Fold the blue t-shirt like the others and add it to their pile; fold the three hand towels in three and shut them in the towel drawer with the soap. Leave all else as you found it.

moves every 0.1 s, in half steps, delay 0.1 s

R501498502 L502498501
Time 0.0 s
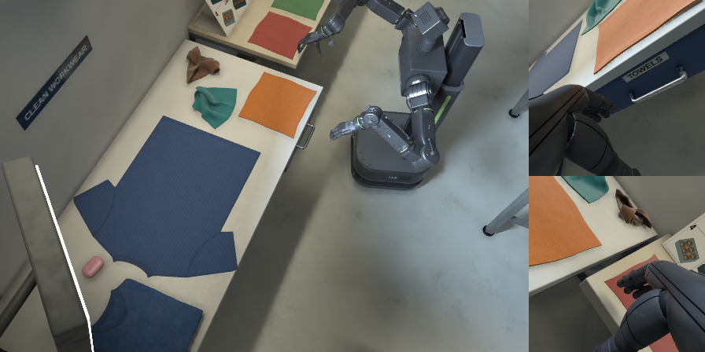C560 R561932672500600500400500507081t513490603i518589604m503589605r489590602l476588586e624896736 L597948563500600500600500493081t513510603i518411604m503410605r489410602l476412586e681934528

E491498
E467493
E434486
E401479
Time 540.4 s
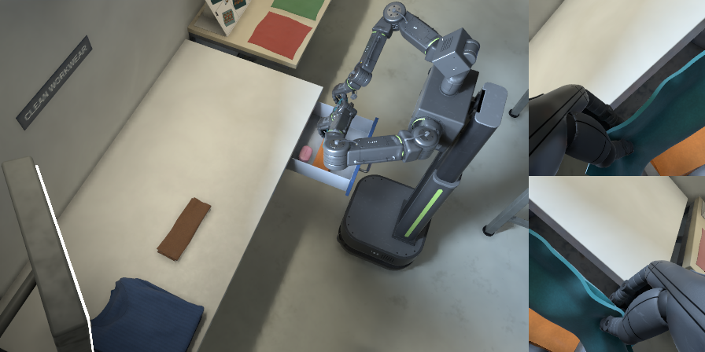C560 R593933597520598491411522539004t514529604i519546606m503545605r489540603l477541592e643855652 L577933556520598492590478461003t514470604i519454606m503454606r489462602l477460592e572857482

hold
hold
R503504497 L503504497
R506512498 L505512496
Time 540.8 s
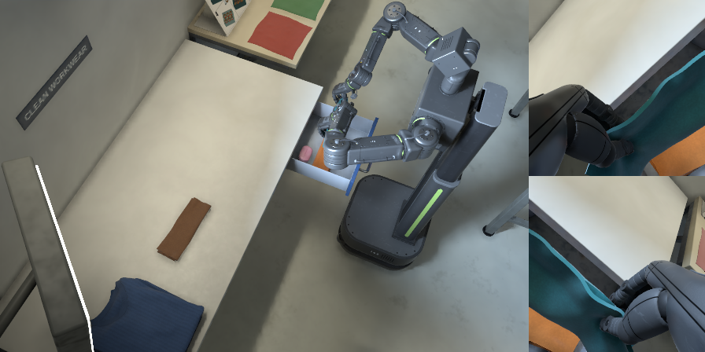C560 R594933598520598491411522539004t514529604i519546606m503545605r489540603l477541592e643855652 L577933556520598491590478461003t514470604i519454606m503454606r489462602l477460592e572857482

R509524496499500498500 L509526496499500498500
R513538495498498496500 L513540495
R516550491 L517552493498498496500
R520562491498498496500 L520560491498498496500
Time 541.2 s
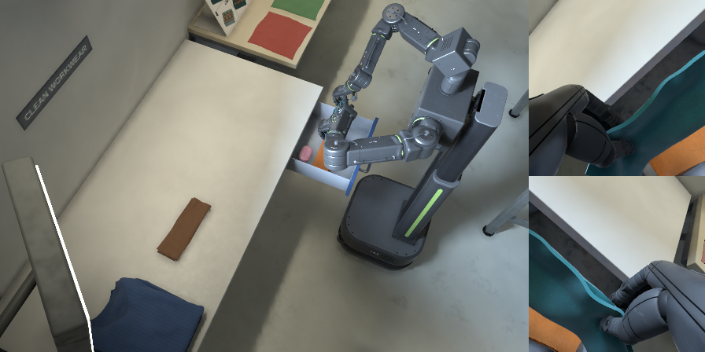C560 R595937597521597490411523538004t514529604i519546606m503545605r489540603l477541592e643857651 L578937556521597491589477462003t514470604i519454606m503454606r489462602l477460592e572860482

R520568491498498496500e490540487 L518566490498498496500
R518570492498498496500 L517570489498498496500e505538511
R517570493498498494500 L513572490498498494500
R515570494i498487495 L511570491
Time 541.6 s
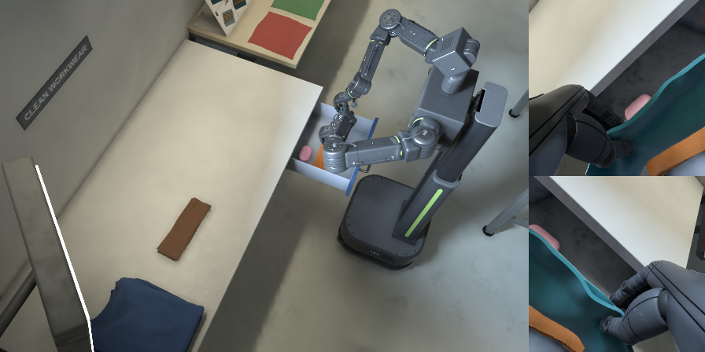C560 R598948596523597490411525537004t514529604i519546606m503545605r489540603l477541592e642863650 L581947554523597490589475463003t514470604i519455606m503454606r489462602l477460592e573866483

R515570494498500494500 L512570493498500494500
R514572492498500494500r501498500 L513568495
R514572492498500494500 L513570495498500494500
R514574492498500494500e493544479 L513572495e510540518
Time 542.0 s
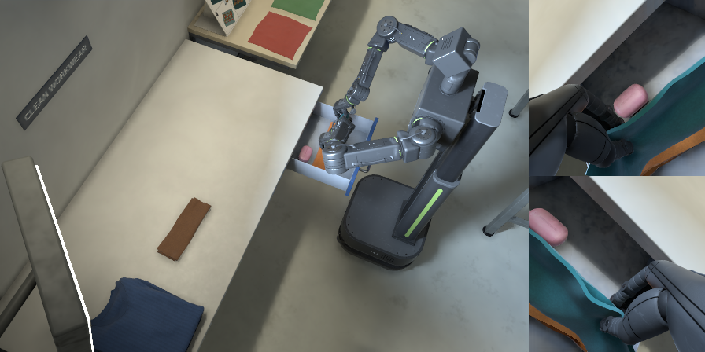C560 R600959595526596489412529537004t514528605i518545606m503545605r489540603l477541592e641870648 L582959553526596489589472464003t514470604i519455606m503454606r489462602l477460592e574872485

R510572493l500499500e493542479 L511572495498500494500e510538519
R506568498498500496500r500499499e493538477 L507572497i498513495e510538519
R497566503500500500500 L496568502e512538519
R486562508502500504500 L487564505502500504500e513538521
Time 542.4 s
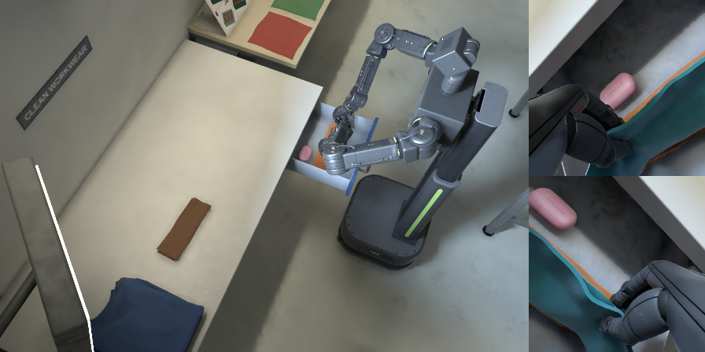C560 R601971594529595488412531536004t514528605i518545606m503544605r489539603l477540592e640877645 L584970553529595488588469464003t514470605i519455606m503455606r489462602l477460592e575879488

R475562513504500509500 L476560510504500509500e515538520
R468560516506500515500 L469556513506500515500i498513495e515538520
R468554516508500518500 L467552514508500518500e517538519
R471548514509500520500 L469548513509500520500
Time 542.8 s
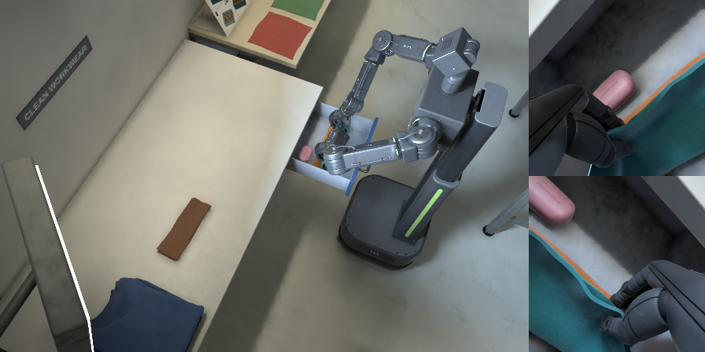C560 R597981596525596490411527537004t514528605i518546606m503544605r489539602l477540592e640883641 L580980555525596490589473463003t513470605i518455606m503455606r489462602l477460592e578885491

R478536509507500517500 L476536510508500518500i499514494
R485526506504500514500m500494497 L485526506506500515500
R490514502502500510500t502523491 L493514503
hold
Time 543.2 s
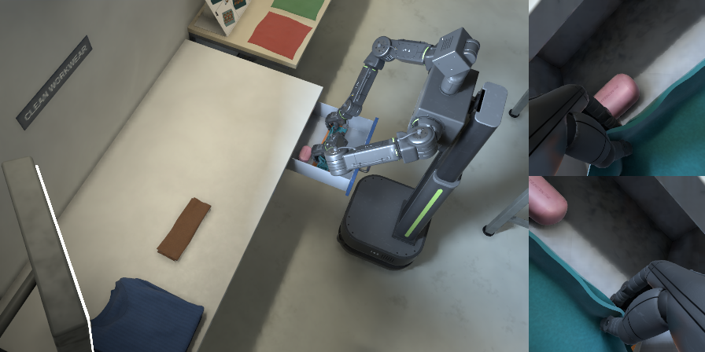C560 R593987598516598493409518538004t513529604i518546606m503545605r489540603l477540592e640888638 L576986556516598493591483462003t512470604i515455606m503455606r489462602l477460592e580890493

Ri499486494 L500502500
Rm501493497
hold
hold
hold
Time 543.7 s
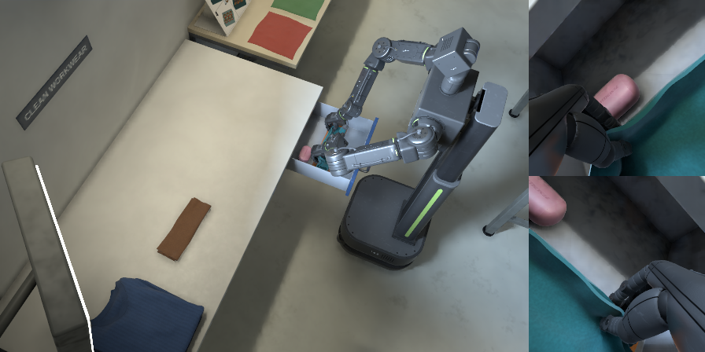C560 R592987598515599493409516537004t514529605i520546606m503545606r489540603l477540592e641889637 L575987557515599494591484462003t512470604i514454606m503455606r489462602l477460592e581891493

hold
R503498501
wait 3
R500498500i497487495
R500496500503500501500t500512496i498497498m500502499r499507502l497508502 L502496499501500502500t502489496i503505498m500499499r499491502l497492502
R498492501503500503500t498491500i500514501m500518501r499519502l497523503 L499492498t501510501i502486501m500483501r498479502l496478503
R500488500t498477500i499523500m500528500r500530500l500528501 L499488498503498503500t500524500i502477500m500473499r500470501l500469500
R500488500502500504500t499473500i499527499r501527498l502524498 L499488498503498503500t500527500i501473499m500476499r500475499l503475498
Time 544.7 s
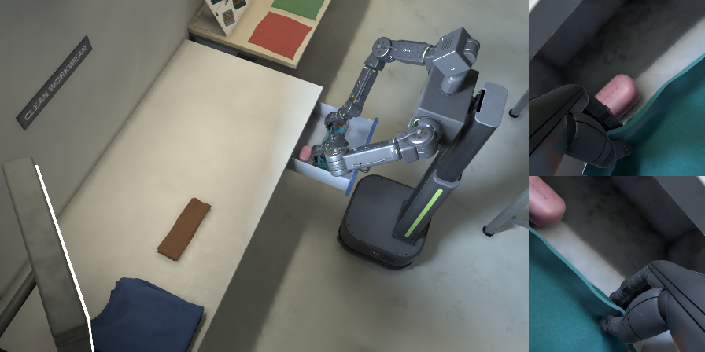C560 R592987598514599494409515538009t514529604i519549606m503550606r488547604l474549594e641889638 L575986557514599494591485462008t513471604i517451606m503450606r488453604l474451594e581891493

R502490499502500504500i498518498m501514499r501516498 L502490499t500519499r502486498l503486497
Rt500492499i499508498r501508498l501510497 L503492501502500504500t500508500i501492499r501491498l502493498
Ri499501500l501507498 Lt500502500r501495499
Rr500502500l500506498
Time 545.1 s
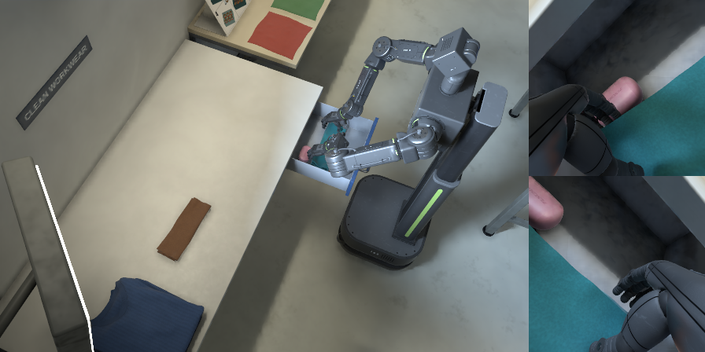C560 R592985598512599495408513538059t513504604i518575605m503574606r489573602l477570593e641889638 L575985556513599495592486463058t513496604i518425606m503426605r489428603l477427592e580890492

R500498500 L502498499500500500500l500498499
hold
hold
R502498499
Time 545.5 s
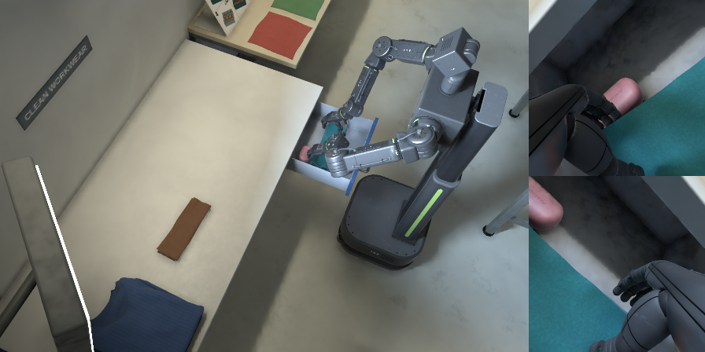C560 R592985598512599495408513538059t512503604i517574606m504575605r489575602l478573592e641889638 L575985557512599495592487463058t513496605i518425606m503426605r490425602l477425592e580890492

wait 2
R500490500 L500492500
R500478500501500502500 L498482501501500502500
R499456503502500504500e498472516 L496460502502500504500
R499436503502500506500e499460524 L496438502502500506500
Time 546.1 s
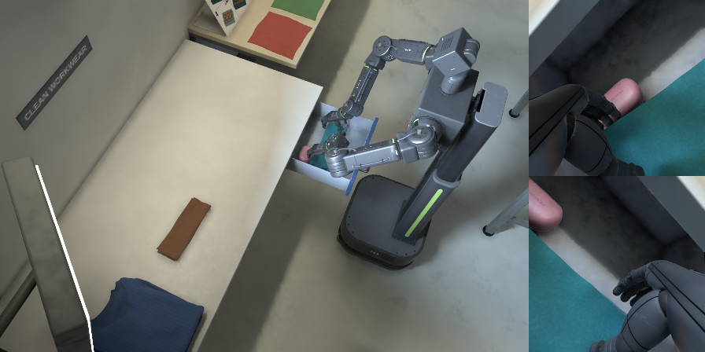C560 R592984598512599495408513538059t512503604i517574606m504575605r489575602l478573592e641888639 L575984557512599496592487463058t513496605i518425606m503426605r490425602l477426592e580890491

R500416500e499448529 L496416500e477450481
R499400498e501442532 L496400500e475440478
R499392498e501436532 L494392496e475434476
R502390499e502432530 L496390495e477430475
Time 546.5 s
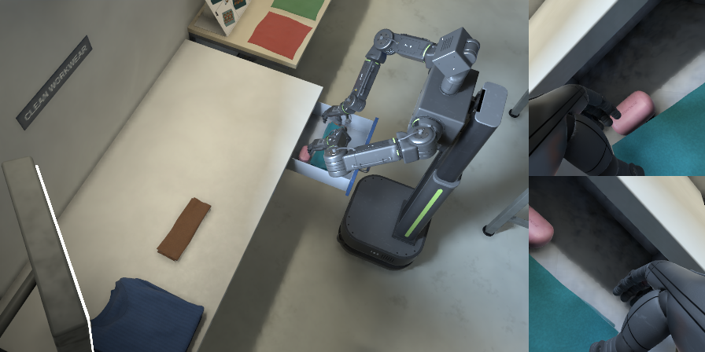C560 R591973598509599496408510538059t512503604i517574606m504575605r489575602l478573592e641881643 L574973557510599497592490463058t513496605i518425606m503426605r490425602l477426592e577883488

R501390497e504432529 L495392493
R497390499e500432522 L493394494
R487396499 L486396497
R478402505498500496500 L477400501497500497500
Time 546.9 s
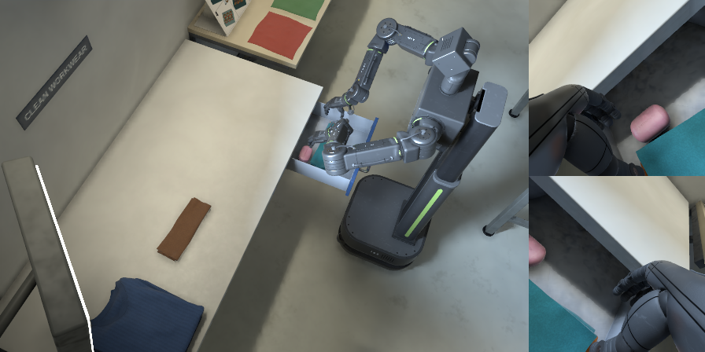C560 R591955598509600496408510538059t512503604i517574606m504575605r489575602l478573592e642871648 L573956556510599497592490463058t513496605i518425606m503426605r490425602l478426592e574873484

R469408509 L467406510
R464416513498500496500 L462418512498500494500
R466434512498500496500e493456499 L467434514
R473454509e492464497 L474454511
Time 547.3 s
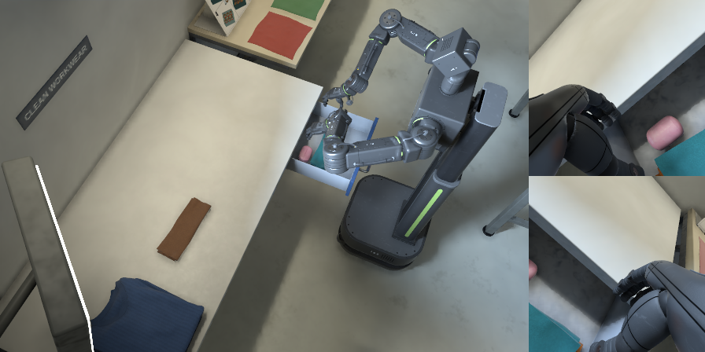C560 R586941599511599496408511538059t512503604i517574606m504575605r489575602l478573592e642862650 L568941557511599496592488463058t513496605i518425606m503426605r490425602l478426592e573864481

R484474503e495480498 L485472506
R492486501e497490499
L498494501
hold
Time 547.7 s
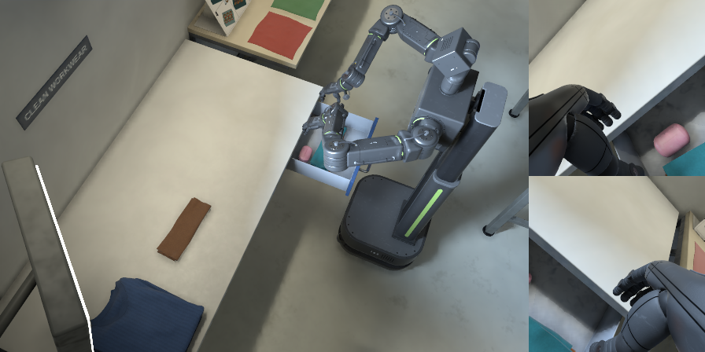C560 R583935601512599495408513538059t512503604i517574606m504575605r489575602l478573592e641857650 L565935559512599496592487463058t513496605i518425606m503426605r490425602l478426592e572860481

hold
hold
B500502500
B501509500
B501518500
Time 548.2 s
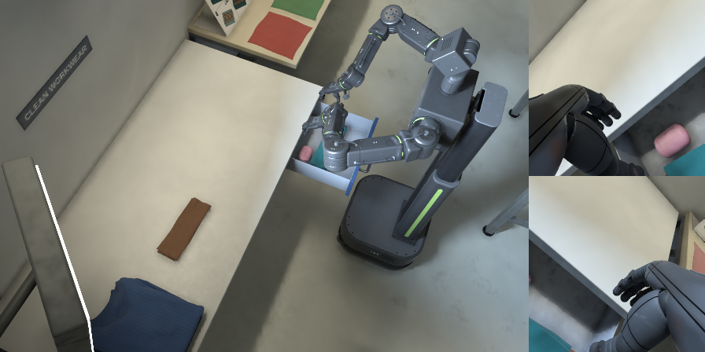C560 R583935601512599495408513538059t512503604i517574606m504575605r489575602l478573592e641857649 L564935559512599496592487463058t513496605i518425606m503426605r490425602l478426592e572860481

B502528500
B502537500
B503545500
B503551501
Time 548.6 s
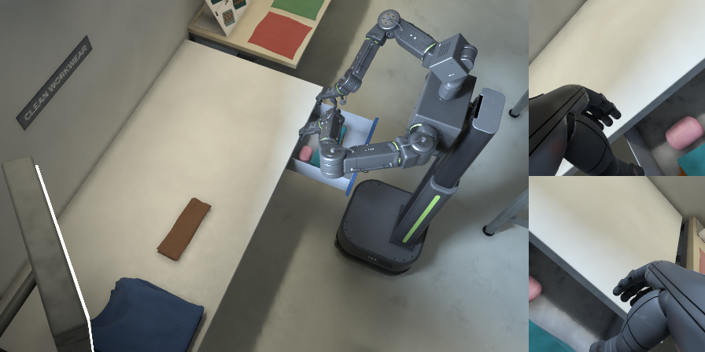C560 R578935591512599495408513538059t512503604i517574606m504575605r489575602l478573592e636857639 L560935549512599495592487463058t513496605i518425606m503426605r490425602l478426592e567860471

B504557501
B504562500
B505565500
B505567501
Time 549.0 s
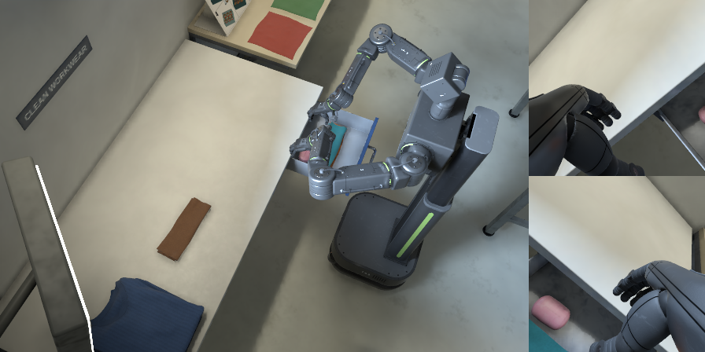C560 R567935569512599495408513538059t512503604i517574606m504575605r489575602l478573592e625857618 L549935527512599495592487463058t513496605i518425606m503426605r490425602l478426592e556860449

B505567501
B504566500
B504563500
B504559500
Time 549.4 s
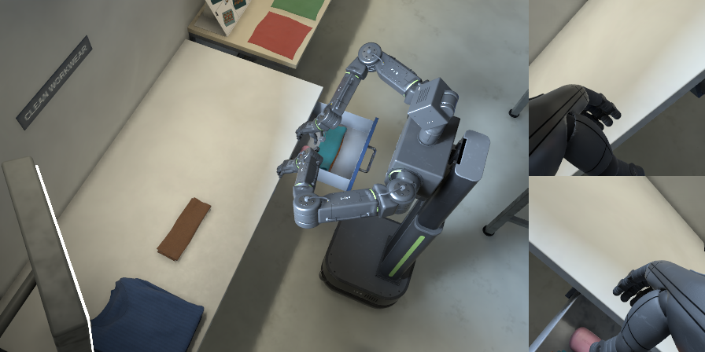C560 R553935543512599495408513538059t512503604i517574606m504575605r489575602l478573592e612857592 L535935501512599496592487463058t513496605i518425606m503426605r490425602l478426592e543860424

B504553501
R503500503 B503547501
B502539500
B502531500
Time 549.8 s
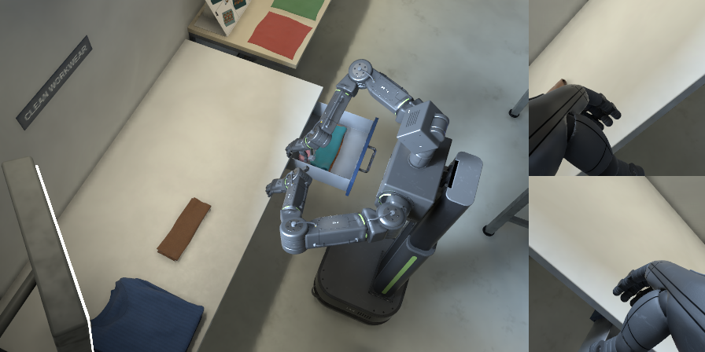C560 R543935521512599495408513537059t512503604i517574606m504575605r489575602l478573592e601857571 L525935479513599496592487463058t513496605i518425606m503426605r490425602l478426592e533860403

B502522500
B501512500
B501505500
B504507500
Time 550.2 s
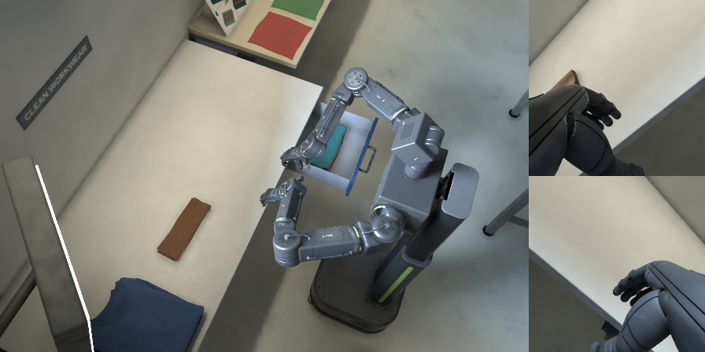C560 R538935512512599495408513537059t512503604i517574606m504575605r489575602l478573592e597857563 L520935470513599496592487463058t513496605i518425606m503426605r490425602l478426592e528860394

B510514500
B516523501
B521532501
B526539501
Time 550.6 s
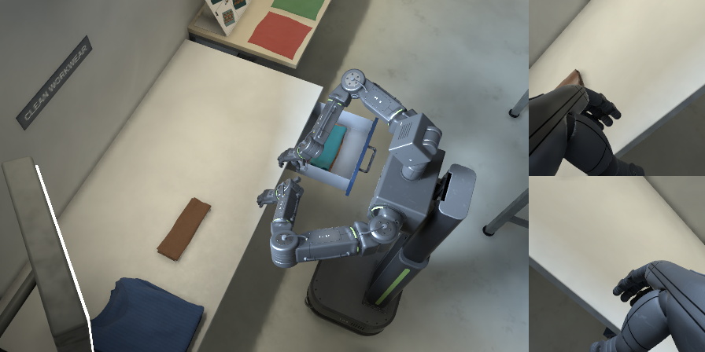C560 R534935510511599495408513537059t512503604i517574606m504575605r489575602l478573592e591857558 L515934468512599495592487463058t513496605i518425606m503426605r490425602l478426592e523860390

B530544501
B533549502
B535553502
L501498497 B537556502
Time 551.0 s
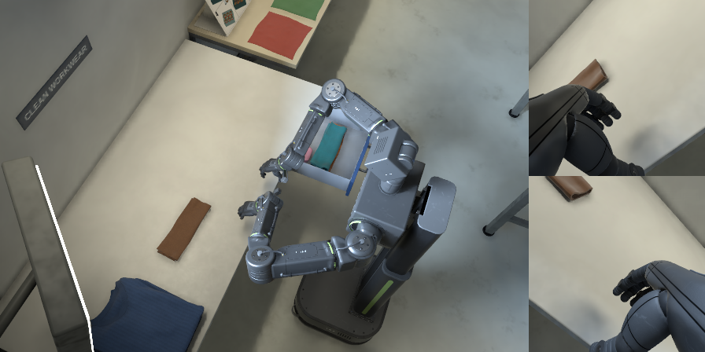C560 R514935496512599495408513537059t512503604i517574606m504575605r489575602l478573592e572857546 L496935454512599496592487464058t513496605i518425606m503426605r490425602l478426592e504860377

B538558502
B538558502
B537556502
B536553502
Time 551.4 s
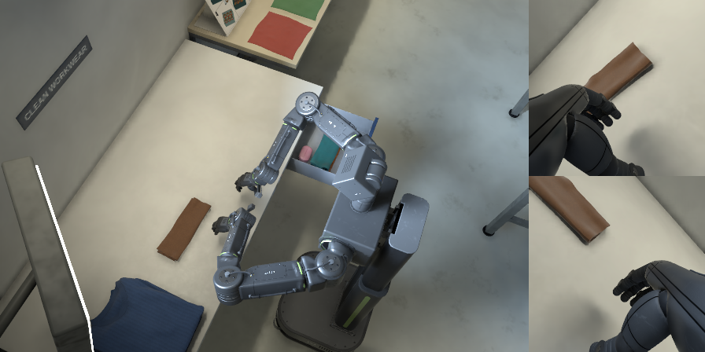C560 R489935479512599495408513536059t512503604i517574606m504575605r489575602l478573592e547857529 L471935437513599496592487464058t513496605i518425606m503426605r490425602l478426592e480860360

B533549501
B529544501
B525538501
B521531501
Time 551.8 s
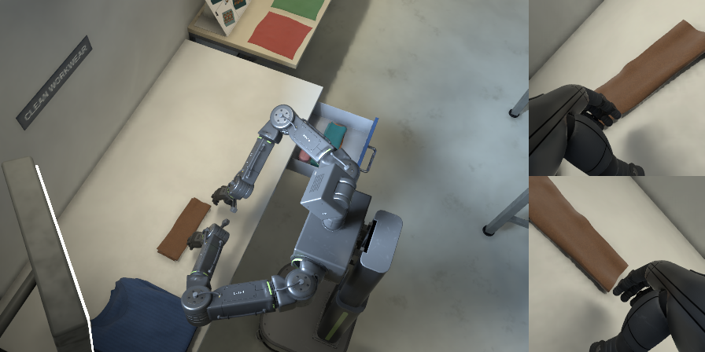C560 R467935464512599495408513536059t512503604i517574606m504575605r489575602l478573592e525857515 L450935422513599496593487464058t513496605i518425606m503426605r490425602l478426592e459860345

B516523501
B510515501
hold
hold
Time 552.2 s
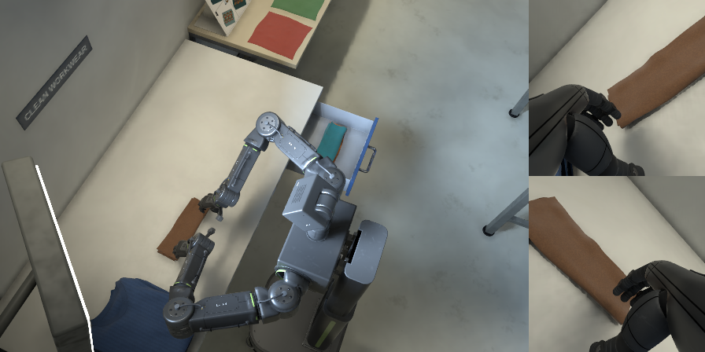C560 R456935456512599496408513536059t512503604i517574606m504575605r489575602l478573592e514857507 L439935414513599496593487465058t513496605i518425606m503426605r490425602l478426592e449860337

hold
hold
hold
hold
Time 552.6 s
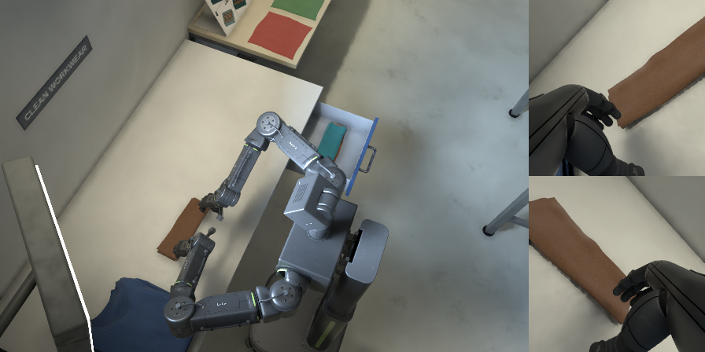C560 R457935457512599495407513536059t512503604i517574606m504575605r489575602l478573592e514857507 L440934414512599496593487465058t513496605i518425606m503426605r490425602l478426592e449860337

hold
hold
hold
hold
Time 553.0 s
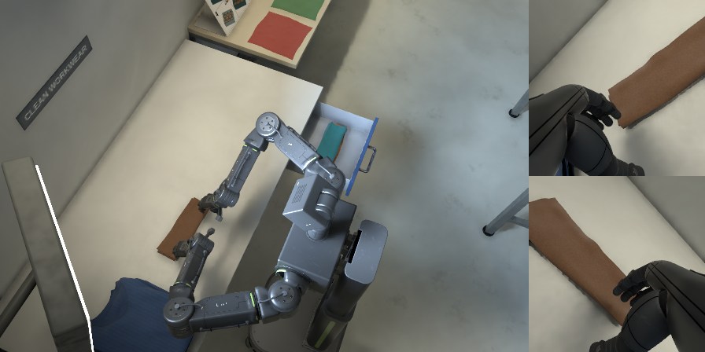C560 R457935457512599495407513536059t512503604i517574606m504575605r489575602l478573592e514857507 L439935414512599496593487465058t513496605i518425606m503426605r490425602l478426592e449860337

hold
R496500501t500504501m500498500r500498500l499500500 L496500501t500498500i500502500m500502500r500502500l499500500
R490502506500502500500i500497500m500496500r500496500 L488504507500502500500i499500500m500501500r500504500l499501500
R477506513t500504500 L474506517500504500500t500491500i499504500m500502500
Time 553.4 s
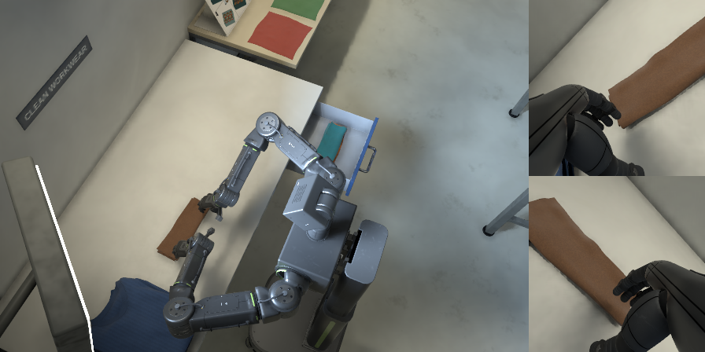C560 R456935457512599495408513536057t513505605i517574606m504574605r489574602l477572593e514857507 L439935414512599496593487465057t513496605i518426605m503427605r490426602l477427592e449860337

R464512523500504500500l500501499 L461510526t500497500i500503500m500503500l500499499
R452516530500506500500t500502500i500500499 L447514534500506500500t500493500i500504500
R446518537500508500500t500509500i500496500m500497500 L436518540501508502500t500501500i500501500l499496499
R443520540500508500500t500499500i500499500m499500500l499503499e483510483 L432520544501508502500l499497499e496510551
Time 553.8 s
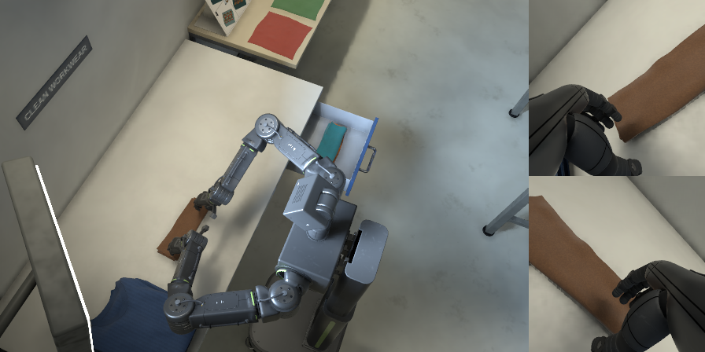C560 R450937460512599495408513538050t513509605i517571605m504571605r489572602l478570593e513858506 L432937418513599495592486462047t513489605i517430606m503429605r490429602l478430593e448861340

R442520542501508502500t500498500e479510480 L432520544501508502500t500503500
R445518539501508502500m500501500 L434518541501508502500
R450514532 L439516537501508502500
R462510524501506502500 L452512530
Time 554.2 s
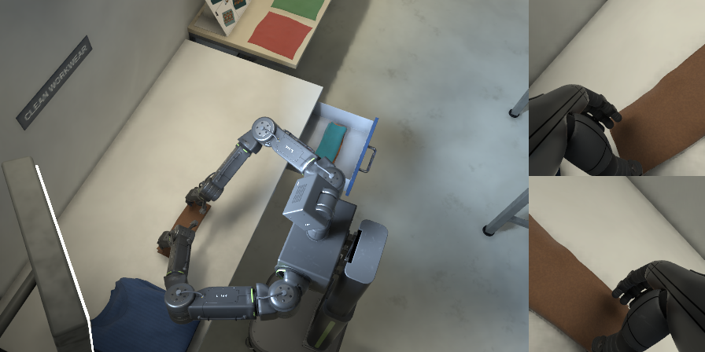C560 R441940467512599494410514542050t513509605i517570606m503570605r489572602l478570593e510860504 L422940425513599494590486458049t513492605i517430606m503430605r490429602l478430593e448862348

R474506517 L466508522501504502500
R487504510
hold
hold
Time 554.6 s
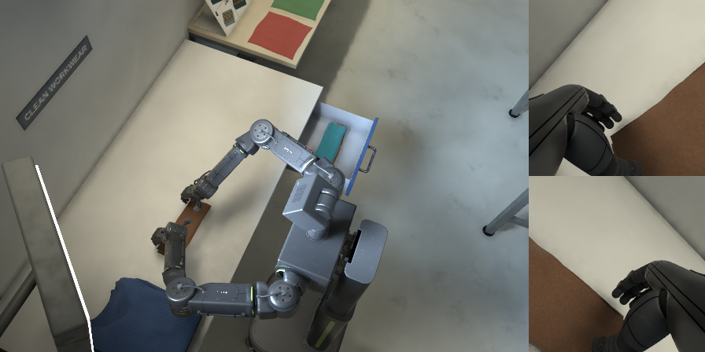C560 R437942470512599494411513544050t513508605i517570606m503570605r489572602l478570593e509861502 L416942429512599494589487456050t513492605i517430606m503430605r490429602l478430593e448864353

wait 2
R498504501 L500504500
R496510501 L501512502
R493524503 L498524505500502500500
R490534502 L494536507
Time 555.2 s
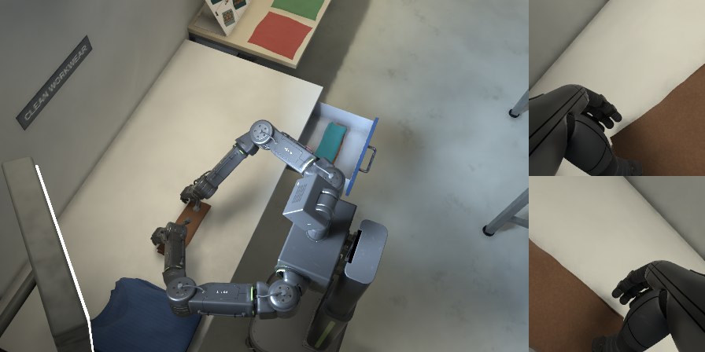C560 R436942470512599494411513544050t513508605i517570606m503570605r489572602l478570593e508862501 L416942429512599494589487456050t513492605i517430606m503430605r490429602l478430593e448865353

R488544503 L491544510e507524529
R490546502 L491546510500502500500
R493538503 L494538507
R496528501 L497528503501502502500
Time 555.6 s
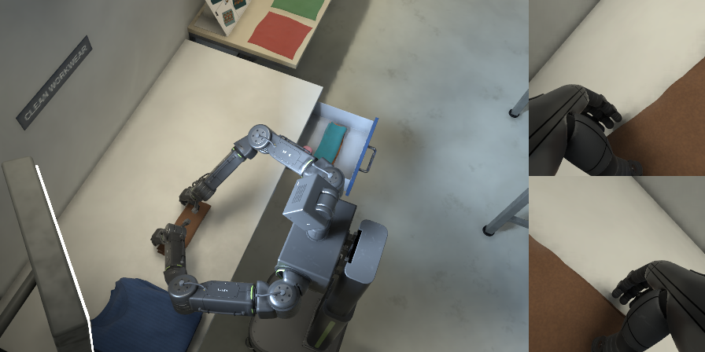C560 R434949470512599494411513544050t513508605i517570606m503570605r489572602l478570593e507866499 L414949431512599494588486455050t513492605i517430606m503430605r490429602l478430593e449868357

hold
R500506500 L500506500
hold
hold
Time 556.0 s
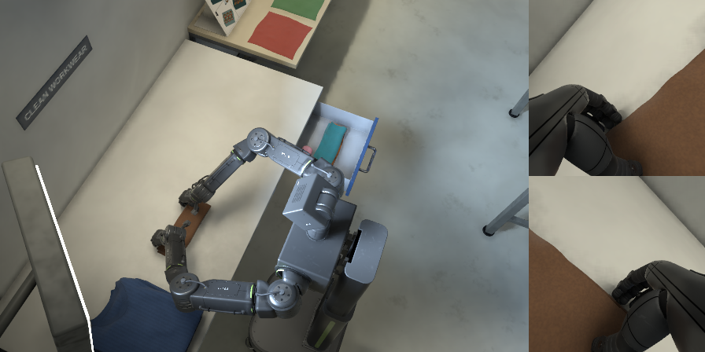C560 R433952471512599494411513544050t513508605i517570606m503570605r489572602l478570593e506868498 L414952431512599494588487455050t513492605i517430606m503430605r490429602l478430593e450871358

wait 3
R502500499 L502500499
R502502499 L504502499
R504504499 L504504499
R504504499 L504504499
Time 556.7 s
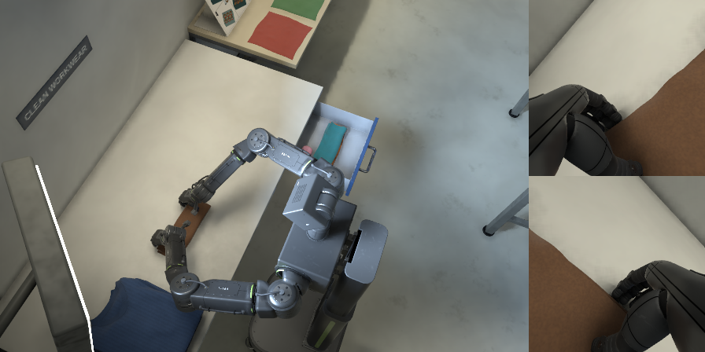C560 R433953471512599494411513544050t513508605i517570606m503570605r489572602l478570593e506868497 L413953431512599494588487454050t513492605i517430606m503430605r490429602l478430593e450871359

R504504499 L504504499
R502504499 L504504499
R502504499 L504504499
R504504499 L502506499
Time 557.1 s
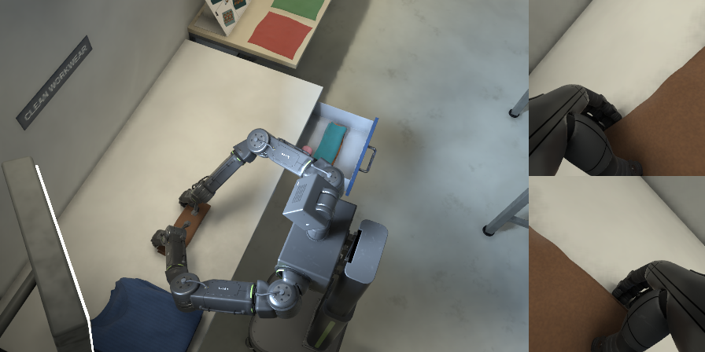C560 R433953471512599494411513544050t513508605i517570606m503570605r489572602l478570593e506869497 L414954431512599494588487454050t513492605i517430606m503430605r490429602l478430593e450871359

R504504499
hold
hold
Rt500501500i500499500m500499500r500499500l499505499 Lt500499500i501501500m500501500r500501500l499495499
Rt500505500i500495500m500495500r500495500l499499499 Lt500495500i500505500m500505500r500505500l499501499
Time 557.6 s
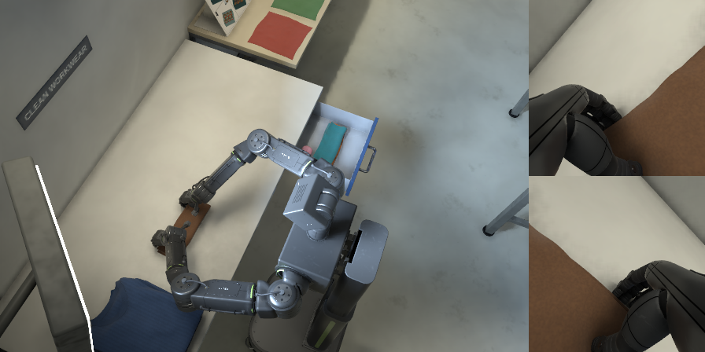C560 R433954471511599494411513544050t513508605i517570606m503570605r489572602l478570593e506869497 L414954431511599494588487454050t513492605i517430605m503430605r490429602l478430593e450872359

Rl499493499 Ll500506499
Rm500495500r500495500 L503502497i500505500m500505500r500505500l500507499
Rt500505500i500495500m500495500r500495500l500498499 Li500505500m500504500r500505500l500501499
Rl500499500 Lt500495500l500501500
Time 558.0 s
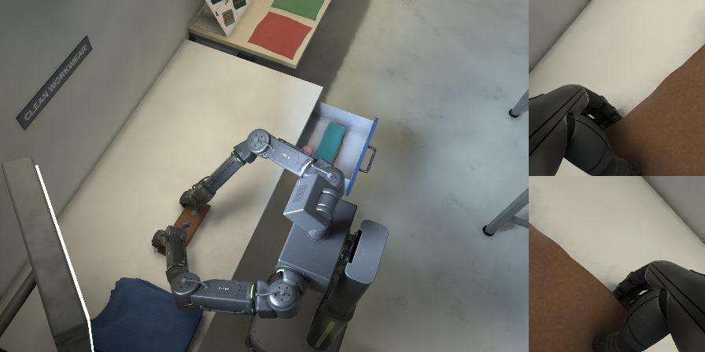C560 R434954471512599494411513544043t513510605i517566606m503565606r489566602l477564592e506869497 L414954431512599494588487454043t512490605i517435605m503435605r490434602l477435592e450872359

Lm500502500
Rt500505500 Lt500495500
R500502500t500506499i500497499m500498499r500495500l500496500 Lt500495500
Rt501514498i500492499m500496499r500493500l500494500 Lt500494500i500503500m500501500r500503500l500504500
Rt501522495i500488497m500493498r500493500l500494500 Lt501486498i500508499m500504499r500507500l500507500
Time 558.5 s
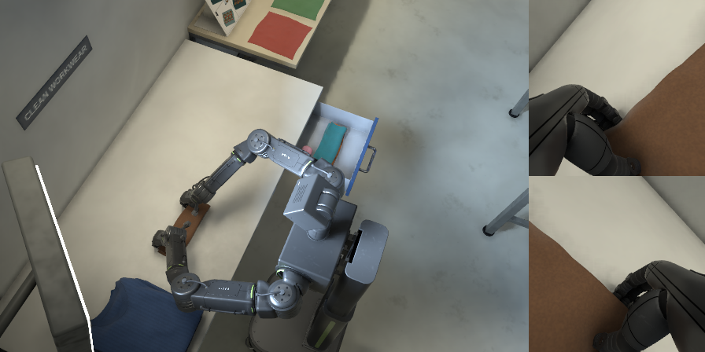C560 R434954471512599494411513544038t513512605i517562606m504562606r489563602l477564592e506869497 L414954431512599494588487454039t512489605i517438605m503438605r490437602l477436592e450872359

Rt501519496i500490498r500495500l500495500 Lt502478495i500512497m500506498
R502502499t501510498i500495499m500496500r500495500l500495500 Lm500507498r500506500l500505500
Rt500501501m500498501r500495500l500495500 Lt501490498i500505499m500505500r500505500l500504500
Rt500498501i500499501 Lt500500501i500501501r500505500l500505500
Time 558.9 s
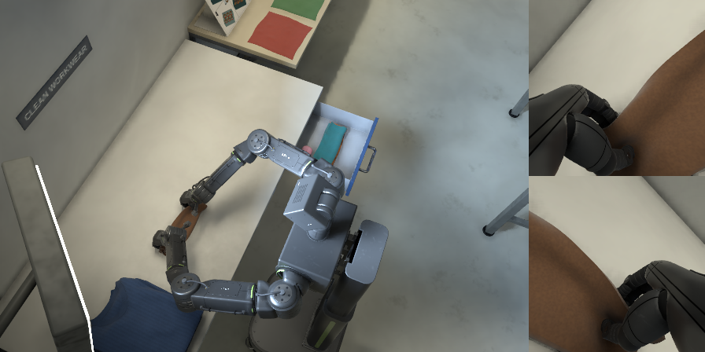C560 R433954471512599494411513544015t513527602i517553604m504555604r489554603l477556592e506869497 L414954431512599494588487454015t514473602i517448603m503443604r490444602l477443592e450872359

Rt500497501r500496499l500497500 Lt499502501i500500501m500501501
Rt500499501i500497500m500498500l500497500 Lt499501501i500501501m500501501r500503500l500504500
Rt501506499i500494499m500496500r500497500 Lt500493499i500506499m500504500r500503500
Rt501514496i500490497m500494499l500498500 Lt501486495i500510497m500506498l500502500
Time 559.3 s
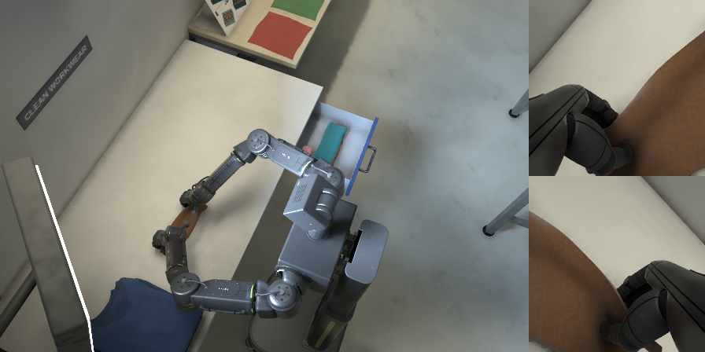C560 R433954471512599494411513544016t513525603i517553605m504554605r489550602l477551592e506869497 L414954431512599494588487454015t513474603i517447605m503445605r490449602l477448592e450872359

Rt502516494i500489496m500494498r500497500l500498500 Lt501484495i500510497m500506498r500503500l500503500
Rt502516495i500489497m500494498r500497500l500498500 Li499509497m501505499r500503500
L500502500t501485495i499509497
Rr500498500l500498500 Lt501484495i499510497m500505499r500503499l500502500
